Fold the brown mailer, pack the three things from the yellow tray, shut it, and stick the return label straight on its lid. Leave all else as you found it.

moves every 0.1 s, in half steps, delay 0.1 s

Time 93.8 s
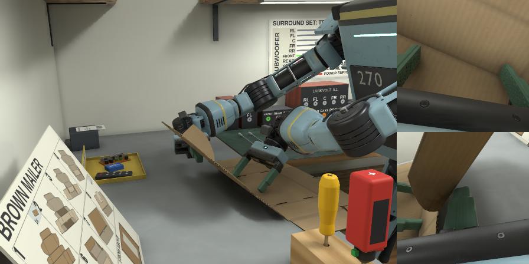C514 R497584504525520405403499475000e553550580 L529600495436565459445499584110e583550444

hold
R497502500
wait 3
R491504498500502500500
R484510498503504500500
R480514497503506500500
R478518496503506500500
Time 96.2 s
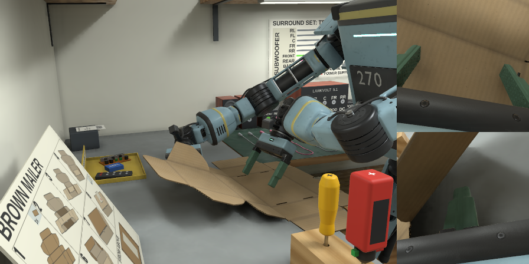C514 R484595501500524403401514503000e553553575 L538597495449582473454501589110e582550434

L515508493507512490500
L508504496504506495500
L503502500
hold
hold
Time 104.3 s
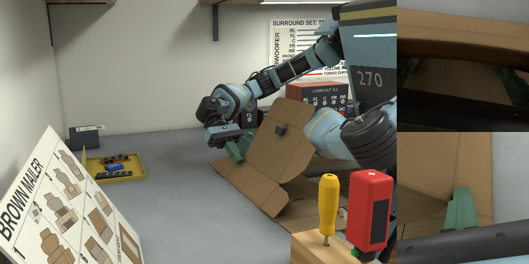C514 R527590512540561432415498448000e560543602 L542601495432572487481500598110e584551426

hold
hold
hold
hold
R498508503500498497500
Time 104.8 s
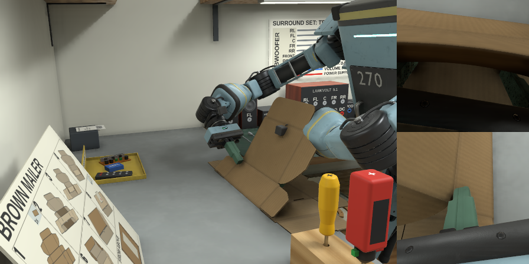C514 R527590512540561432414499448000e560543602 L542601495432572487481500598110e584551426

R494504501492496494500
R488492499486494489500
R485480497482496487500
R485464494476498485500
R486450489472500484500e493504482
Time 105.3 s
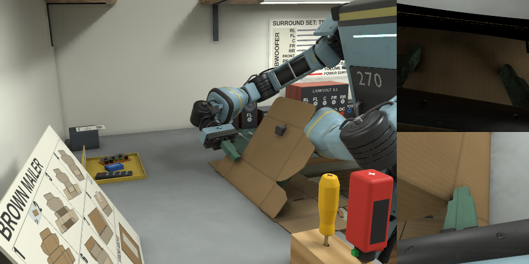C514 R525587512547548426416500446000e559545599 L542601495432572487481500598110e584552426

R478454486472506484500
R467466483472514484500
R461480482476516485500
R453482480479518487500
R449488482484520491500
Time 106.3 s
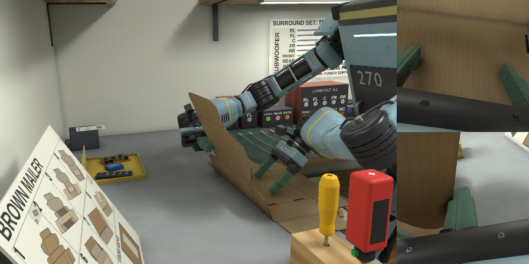C514 R502577503527513405404502473000e556551587 L542601495432572487481500598110e584551426

R464518488506516495500
R476516492504512495500
R487510498502508497500
R496504499
hold
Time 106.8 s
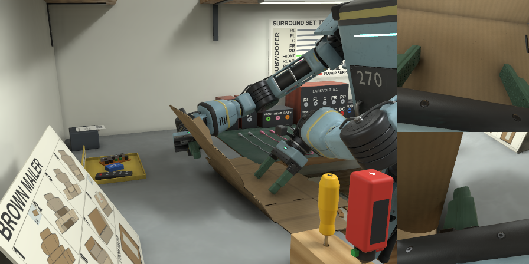C514 R495580501516516403401506484000e555551583 L542601495432572487481500598110e584551426

hold
R496504512502498501500
R494508525504496505500
R490512537505496506500
R490518544507494508500
R490522547508494509500
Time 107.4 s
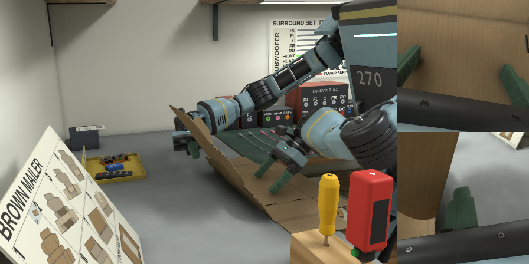C514 R494581506518519403402504482000e554550583 L542601495432572487481500598110e584551426

R493524547510494507500
R498530550511496506500
R503536550514498505500
R513540547515498503500
R520538537515498503500
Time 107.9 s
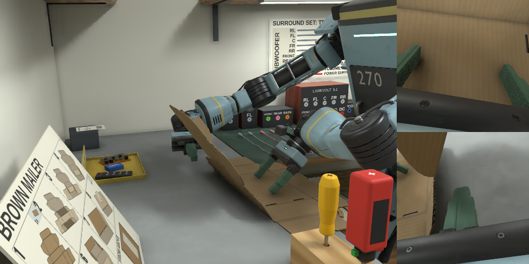C514 R493589519520529407402499478000e553548585 L542601495432572487481500598110e584551426

R523532522512498501500
R526526509507496500500
R526518502
R526510499
R522500504
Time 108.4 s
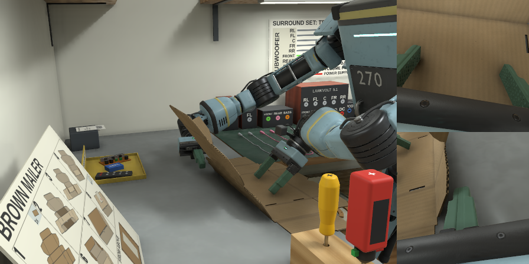C514 R500597525522538410403500476000e558549592 L542601495432572487481500598110e584551426

R522492507
R523484509500502500500e519488541
R524480508
R524482508498502499500
R524484505498504499500
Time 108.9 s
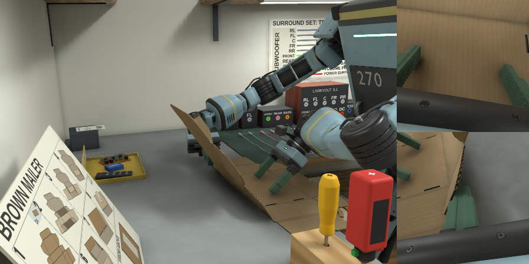C514 R506594526521538410403500477000e563547601 L542601495432572487481500598110e584551426

R524486501500504500500
R525486496500504500500
R523486492
R523488489498502499500
R521488485498504499500
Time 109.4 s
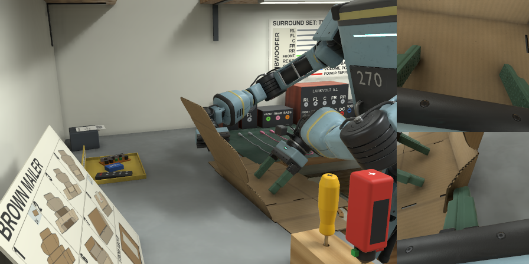C514 R513590526518538409402500481000e569545610 L542601495432572487481500598110e584551426

R519490481500504500500
R515490476
R512492474500502500500
R509494474500504500500
R507496473500504500500
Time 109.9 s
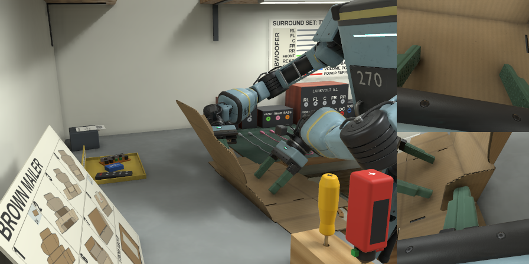C514 R518587520515538409401500484000e571544612 L542601495432572487481500598110e584551426

R504500471498504499500
R503502470498504499500
R500506470
R497506470500502500500
R494506478500504500500
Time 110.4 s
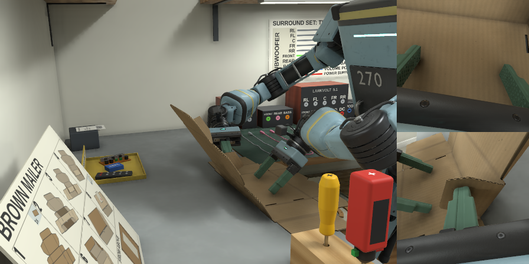C514 R519587512512537408401500487000e570546610 L542601495432572487481500598110e584551426

R495504484
R497504490
R498502496
hold
hold
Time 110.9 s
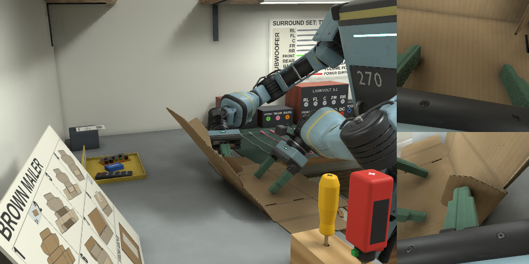C514 R518588509510537408401500489000e569547608 L542601495432572487481500598110e584551426

hold
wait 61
Re510514497
Re517528490
Re519532487
Re519532487
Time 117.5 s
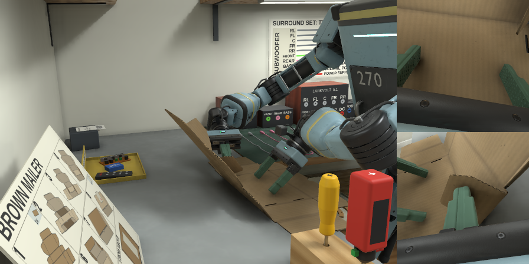C514 R518588509510537408401500489000e571550607 L542601495432572487481500598110e584551426

Re519534484
Re521536481
Re521536478
R498500503e519528481
R495496516
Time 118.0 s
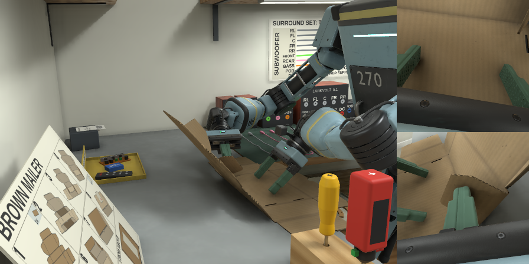C514 R518588509510537408401500489000e576560603 L542601495432572487481500598110e584551426

R492492534502502501500
R492490551503502500500
R494490562503500500500
R498490560503500500500
R504492552
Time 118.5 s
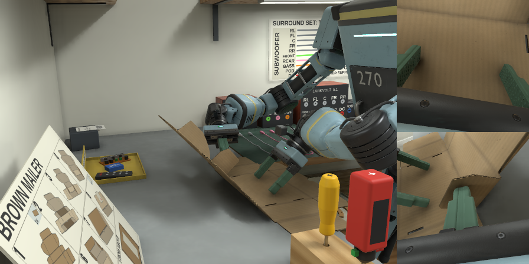C514 R517586520509539408401500490000e579557607 L542601495432572487481500598110e584551426

R508496543502502501500 L500500497501500496500
R513498537502506501500 L500492497502498491500
R531502533503516500500 L501484496501496488500
R551504532501524498500e578484550 L502480494502494487500
R565504530500524500500 L503488492503494485500
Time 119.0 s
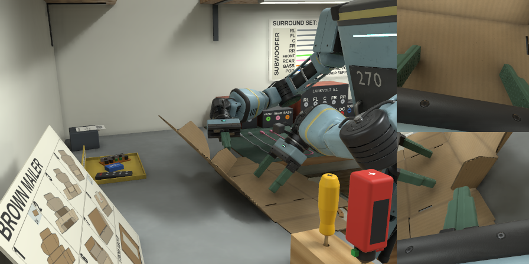C514 R520585531503541409400500496000e587552617 L542599494436576486480500598110e583551425

R570504527499522502500 L502494494505496484500
R569506524500520500500 L500500493505496479500
R569508524498520499500 L499502492505496479500
R571510522498520499500e577462530 L499502492505496479500
R571510518500522500500 L499502487508496476500e497494488
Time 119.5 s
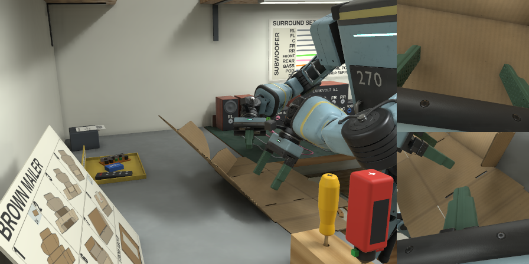C514 R539586539484541410402499518000e610543630 L542597492450586488475500597110e583550423

R570510517501524498500 L496504482507496473500
R572514506501530498500 L494504478507494473500
R578520495502534497500 L497510478507494470500
R572518486502532497500 L496506482506496475500
R564516477501528498500 L495506486505498484500
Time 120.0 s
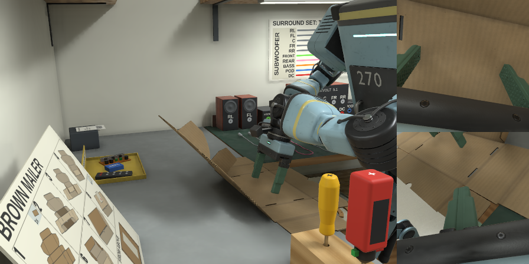C514 R559589542461542418410500543000e633534633 L541599487474596492471500596110e583549420

R556514472500526500500e459468519 L497506490504498488500
R551518471503528500500e464500506
R546524472504530498500
R535532469505528496500
R521538468505526496500 L500500500
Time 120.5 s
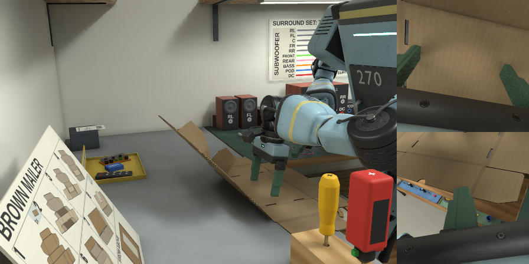C514 R574594535441544432425500566000e631532635 L540600485484599495470500595110e584548419

R509548467504522495500
R502556467504516495500
R497548470504512495500
R495532476501512496500
R490516483502508497500
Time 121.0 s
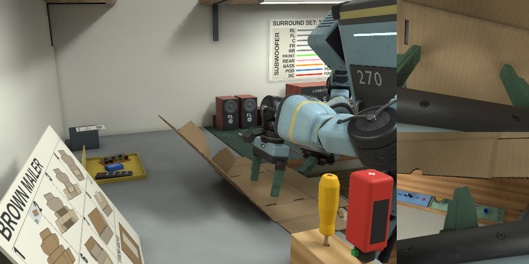C514 R577607526431549447439499579000e641551622 L540600485484598494470500595110e584548419

R482504484501502498500
R472502487
R469502487
R473500490
R478500493
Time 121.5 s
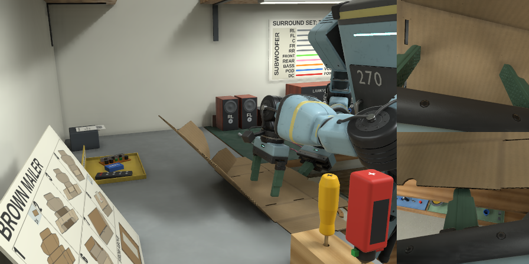C514 R571609522430550449442500581000e638558617 L540600485484598494470500595110e584548419

R488500496
hold
hold
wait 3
R500498500
hold
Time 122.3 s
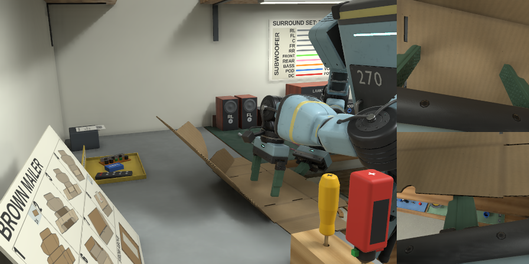C514 R569609521430550449441500581000e635559617 L540600485484598494470500595110e584548419

hold
L500504500
L498506499500498500500
L498510499
L498510499500498500500
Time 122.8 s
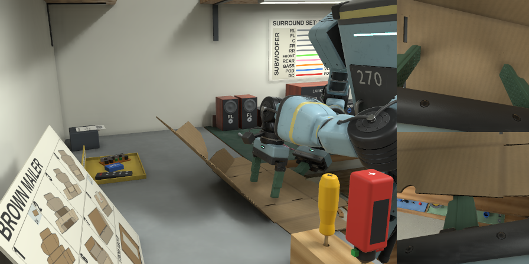C514 R569609521430550449441500581000e635559617 L540600485484598494469500595110e584549419

L498510499500498500500
L497510500500498500500
R499494502 L497510500500498500500
R496488502500498500500 L498510499
R492480501499496502500
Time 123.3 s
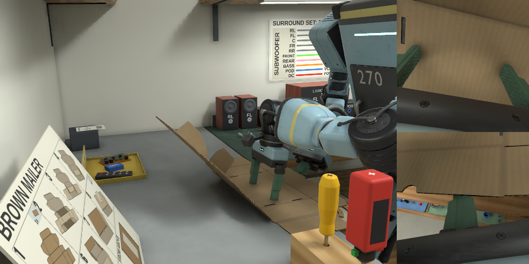C514 R569608521430550449441500581000e635559617 L540602485484598494468500595110e584549420

R489472502498496503500
R492466501494498508500
R493464500491498513500
R490462497487500518500
R485462497486500519500
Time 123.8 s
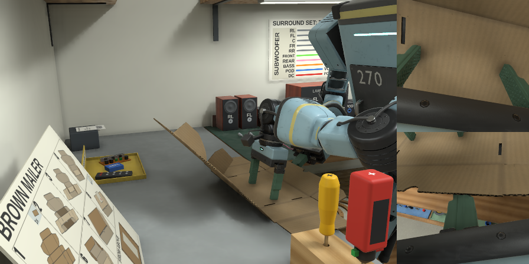C514 R567600521428542445439500579000e634556620 L539602485483598494467500594110e584549420

R482466494486500519500 L502514497
R477468491487500518500
R476472489491500513500
R473476490494500508500
R470480490
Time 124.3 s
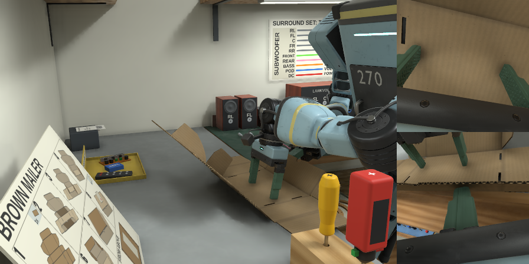C514 R562592519423525441439500579000e641558616 L539601485483598494466500594110e584549420

R470486490
R469490492
R467494491500502500500
R466500490502502497500
R466504490505500494500
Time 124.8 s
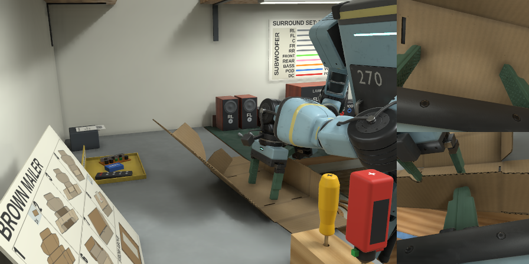C514 R554590516423525441439500580000e632561616 L539602485483598494466500594110e584549420

R467506491507500490500
R472512491511500488500
R478514493511500488500
R485514494507500490500
R491512498504500495500
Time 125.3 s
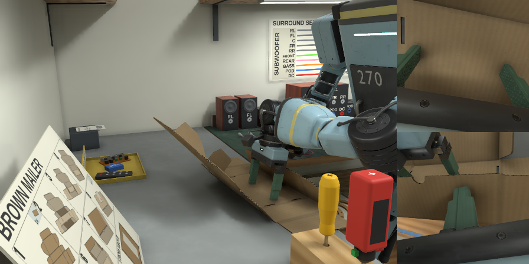C514 R547591514426536443439500579000e617562616 L539602485483598494466500594110e584549420

hold
R497508500
hold
hold
hold
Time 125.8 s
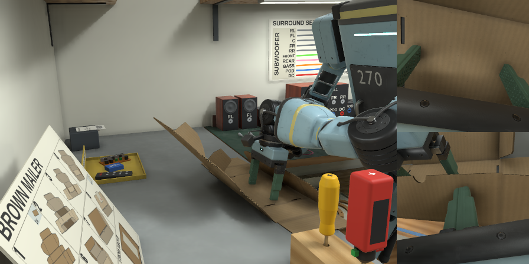C514 R546591514426537443439500579000e615562616 L539602485483598494466500594110e584549420

hold
hold
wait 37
R501500506498498503500
R506494509494494508500
R511494518492494511500
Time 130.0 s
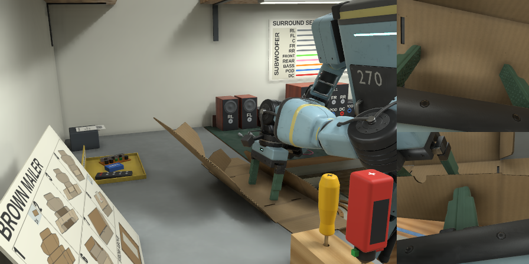C514 R547591514426534442438500578000e615562616 L539602485483598494467500594110e584549420

R519498524492494511500
R529502529494494508500
R533504529498494503500
R529506531500494500500
R521508533501494498500
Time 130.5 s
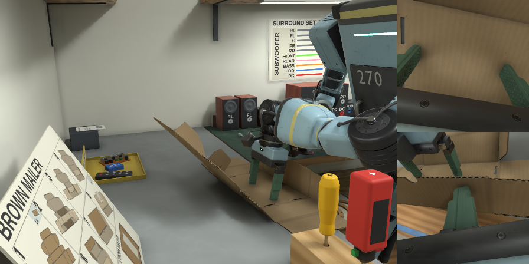C514 R554589521428525435433500574000e629556621 L539602485483598494467500594110e584549420

R512512534504494495500
R508518536505494494500
R504522538506494495500
R503524540506494495500
R499522532505494494500
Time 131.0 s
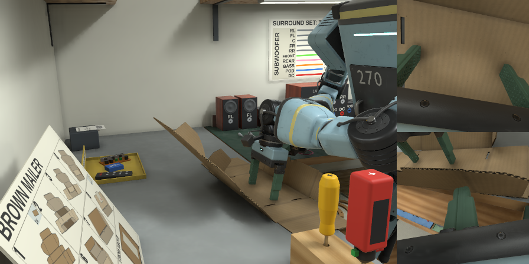C514 R556594531433531432428499570000e634548626 L539602485483598494467500594110e584549420

R496518522504496495500
R496508512
hold
hold
hold
R495500506500496500500
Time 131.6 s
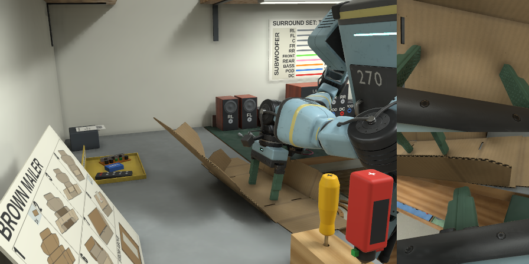C514 R556596535436534431427500568000e635545627 L539602485483598494467500594110e584549420

R491500516500490500500
R488500523500486500500
R485498527500482500500
R482498524500480500500e491498506
R481496519500482500500
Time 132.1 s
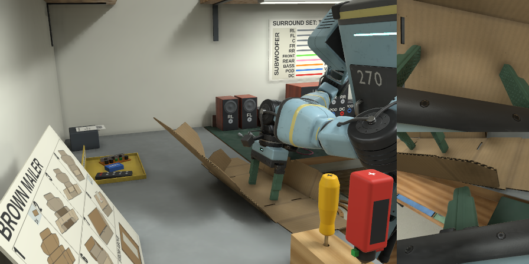C514 R553596540443534425420500560000e638545627 L539602485483598494467500594110e584549420

R480494510500482500500
R480494503500480500500
R480494497500480500500
R478492496502480501500
R476490492500480500500
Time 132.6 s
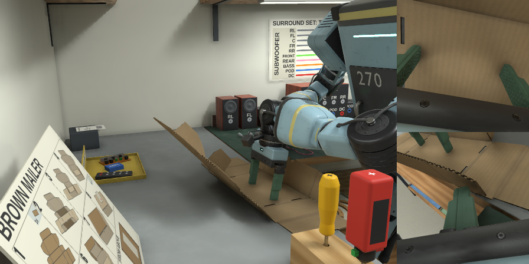C514 R548595542458534416410500544000e629545629 L539602485483598494467500594110e584550420

R476488489500480500500
R476490489500480500500
R477492488500478500500
R477492483500478500500
R480492480500478500500
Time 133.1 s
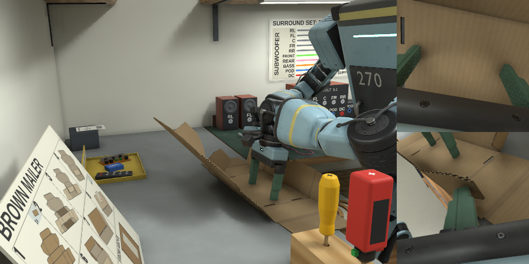C514 R542592539476534409403500525000e615546629 L539602485483598494467500594110e584550420

R484492478500476500500
R487492478500474500500
R489494474500472500500
R493494472500472500500
R496494472500472500500
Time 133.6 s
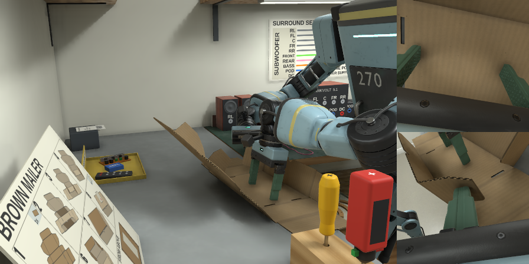C514 R538590533499534406400500501000e601550624 L539602485483598494467500594110e584550420

R500494470500472500500
R504494471500472500500
R509494472500470500500
R513498472500474500500
R515500473500478500500
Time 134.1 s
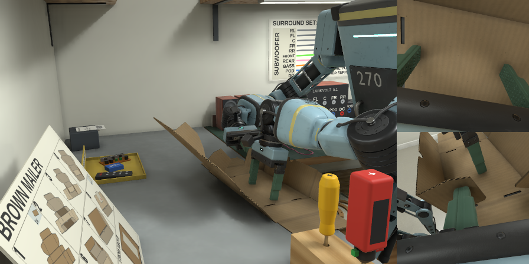C514 R538588525525534409404500474000e589555616 L539602485483598494467500594110e584550420

R518500476500484500500
R521500478500490500500
R520502483500494500500
R514502488500496500500
hold
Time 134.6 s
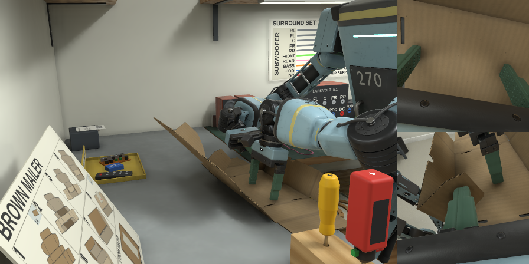C514 R543588519537534414408500460000e585558611 L539602485483598494467500594110e584550420

R501502498500498500500
hold
hold
hold
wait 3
R495502514500504500500
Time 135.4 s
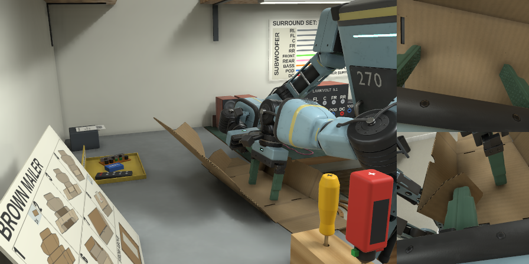C514 R544589518539534414409500459000e585558611 L539602485483598494467500594110e584550420

R490502527502510501500
R486500542503516500500
R485498554503518500500
R486498552503518502500
R489498542504520501500
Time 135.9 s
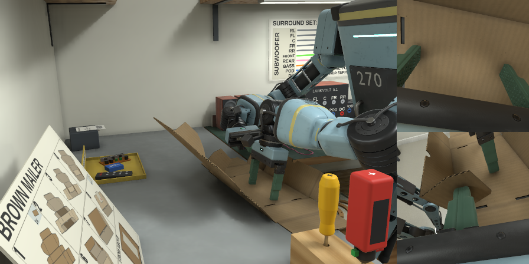C514 R542589527529536411405500469000e589554617 L539602485483598494467500594110e584550420

R493500530504524501500
R500502520503528500500
R507504518504532498500
R513504517506532499500 L504512498498502499500
R518504516504532501500 L507512500498504499500
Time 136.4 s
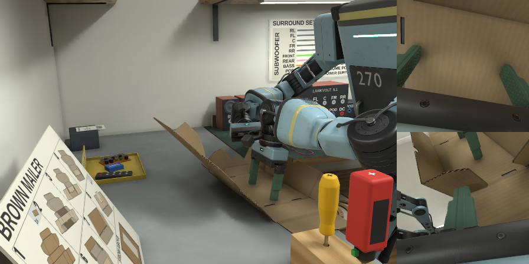C514 R541589536507539408400501493000e599545627 L539602485483598494467500594110e584550420

R524506515503532500500 L509512502500508497500
R527506515504532498500 L512512501500510497500
R528506516506534499500 L512512501498510499500
R528506513504534501500 L510512503500510497500
R527506510503532500500 L512512504500510497500
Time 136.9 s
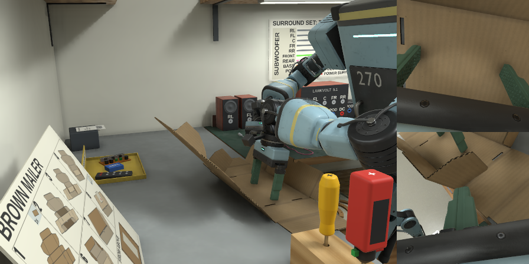C514 R547590540478544413403501524000e611533635 L540602485482598494471500596110e584550419

R523506509504532498500 L513512502500510497500
R518506506506532499500 L512512501500508497500
R513506502504532498500 L510512500500506497500
R512504501502532497500 L510512500498506499500
R510506503504534495500e469484502
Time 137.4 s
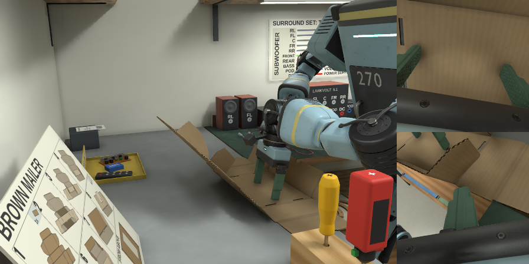C514 R553592542454547425415500553000e614524638 L542602486483598496477500597110e584550418

R509508504505534496500
R508508503505532496500 L506512499500502497500
R508508499504532495500
R508510496504532495500
R508510496504532495500
